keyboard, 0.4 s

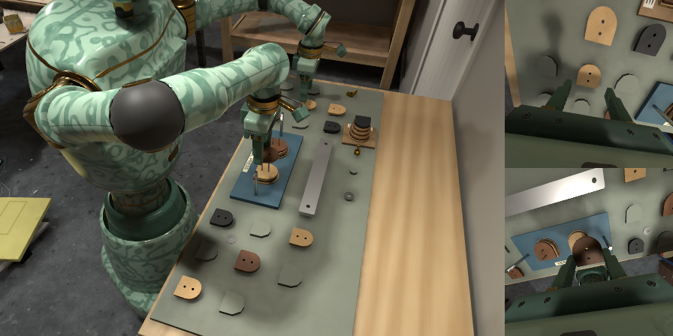R 20 558 624, -1 100 -1, -32 -1 -95, 50. L 158 619 958, 0 100 0, -31 0 -95, 62. Base. Camera 686, 0 70 71, 100 0 0

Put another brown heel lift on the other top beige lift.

R> d1 f29 w20 x10
